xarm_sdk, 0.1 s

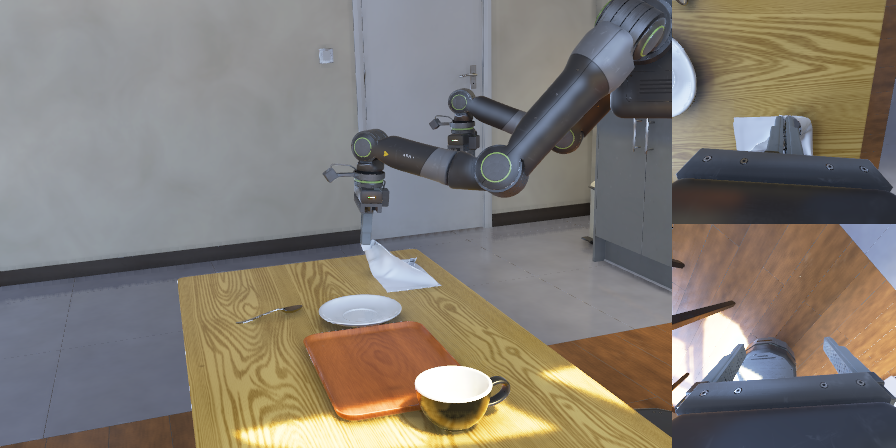R 596 -201 885, 0 0 -100, 0 -100 0, 110. L 606 362 844, 9 3 -100, 60 -80 3, 2. Camera -158 1711 1271, 51 -82 -24, -86 -52 -6
right.set_servo_cartesian([596.3, -200.6, 884.7, 179.9, 0.2, -0.1])
right.set_gripper_position(850)
left.set_servo_cartesian([606.2, 361.6, 844.3, 178.4, -5.5, 36.8])
left.set_gripper_position(13)

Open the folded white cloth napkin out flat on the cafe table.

right.set_servo_cartesian([596.6, -200.6, 884.5, 179.9, 0.2, -0.1])
left.set_servo_cartesian([627.1, 359.4, 861.1, 179.5, -8.6, 23.1])
left.set_gripper_position(0)
